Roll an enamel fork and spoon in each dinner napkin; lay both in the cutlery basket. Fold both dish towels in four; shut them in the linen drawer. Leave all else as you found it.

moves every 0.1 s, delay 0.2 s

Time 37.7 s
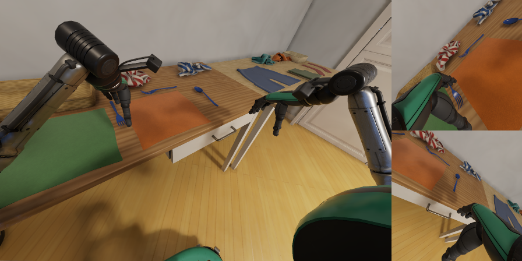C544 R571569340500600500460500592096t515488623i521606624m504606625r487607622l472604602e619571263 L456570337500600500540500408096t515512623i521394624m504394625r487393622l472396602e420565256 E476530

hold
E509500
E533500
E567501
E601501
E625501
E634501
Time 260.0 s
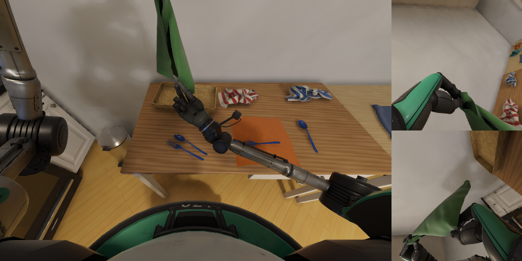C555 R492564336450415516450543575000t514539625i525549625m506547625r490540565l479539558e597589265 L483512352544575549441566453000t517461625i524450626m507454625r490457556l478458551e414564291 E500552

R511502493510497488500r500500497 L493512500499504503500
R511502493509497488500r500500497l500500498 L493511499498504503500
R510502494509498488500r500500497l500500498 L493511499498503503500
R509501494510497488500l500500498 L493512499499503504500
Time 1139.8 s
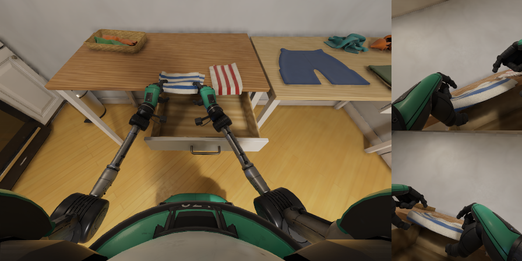C558 R500616378446548569500418557045t515506624i515588625m506543574r490540566l478540559e558603252 L466615380536551578501584445045t515494625i515412626m506456574r490460566l479461559e431602248 E500552

R500501500
hold
hold
hold
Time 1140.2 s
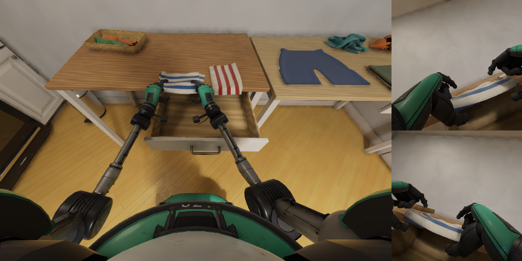C558 R499617382446546570499416555045t515506624i515588625m506543574r490540566l478540559e552601258 L467616381536550578501584446045t515494625i515412626m506456574r490460566l479461559e433602250 E500552

R500500505 L500501505501500500500
R500500510501501499500 L500502510
R500501513 L500502514501500500500
R500502513501501499500e498493514 L500502514501500500500
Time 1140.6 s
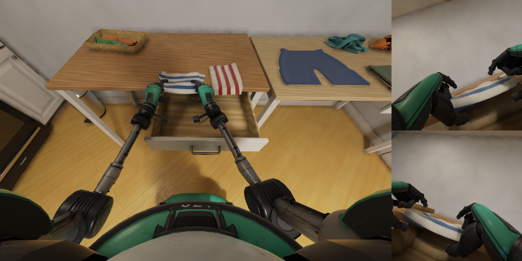C558 R499618383446546570499416555045t515506624i515588625m506543574r490540566l478540559e552601258 L466617382536550579501584446045t515494625i515412626m506456574r490460566l479461559e434602250 E500552

R500500514e501492517 L500501514
R500500515e502491519 L500500514
R499500515e501491519 L501500514
R500499514500500500500e501491517 L501499514
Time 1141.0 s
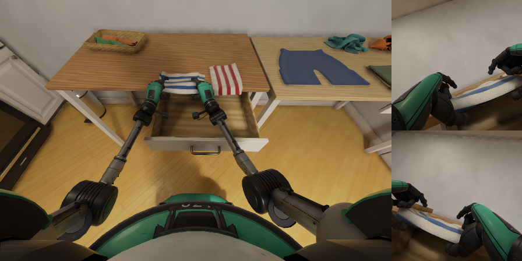C558 R499618389447546572499416554045t515506624i515588625m506543574r490540566l478540559e551598264 L466618388536549579501585447045t515494625i515412626m506456574r490460566l479461559e436600256 E500552

R501494509e504495510 L500495509
R501490503e506499503 L500490504
R501487500e507502499 L499488500
R499487499499500500500e507502498 L500487499499500500500
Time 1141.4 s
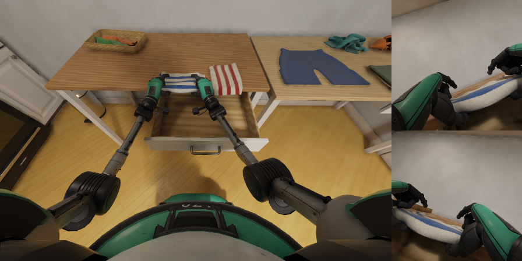C559 R499617393447546572499416554045t515506624i515588625m506543574r490540566l478540559e551595270 L466616393536549579501585447045t515494625i515412626m506456574r490460566l479461559e437598261 E500552

R500487500 L500489499
R500488501 L500489501
R500488502 L500489501
R500488502499500500500 L500488501499500500500
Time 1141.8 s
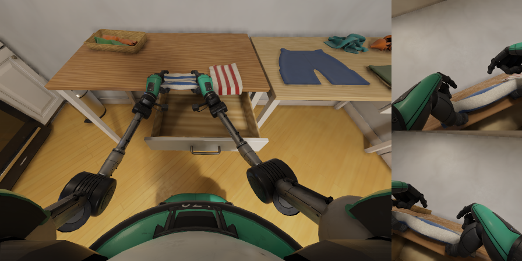C558 R499612393447547571499416554045t515506624i515588625m506543574r490540566l478540559e554595270 L466612393536550579501584446045t515494625i515412626m506456574r490460566l479461559e435598261 E500552

R501490503497500500500 L500491503497501500500
R501495505495500500500 L500494507495500500500
R501497507494500500500 L500497510494500500500
R500499507494500500500 L500498510494500500500
